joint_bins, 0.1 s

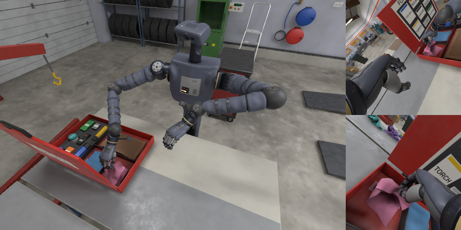R joints 48 59 -71 93 30 -38 55, 603 -332 100, 16 1 -99, 99 2 16, 0, tips 17 43 122, 21 58 125, 4 57 125, -12 53 122, -27 55 110. L joints 114 33 -116 124 51 -44 75, 480 4 318, 14 -11 -98, -77 62 -18, 39, tips 15 -20 124, 21 -74 125, 4 -74 126, -13 -74 122, -27 -77 109. Torso joints 807. Base. Camera 972 177 982, -70 -24 -67, -33 95 1

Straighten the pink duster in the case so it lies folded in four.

126 128 129 130 125 126 132 0 128 128 128 128 128 128 128 128 128 128 128 128 128 128 128 128 128 128 128 128 128 128 105 128 128 128 128 128 128 128 128 128 128 128 128 128 128 128 128 128 128 128
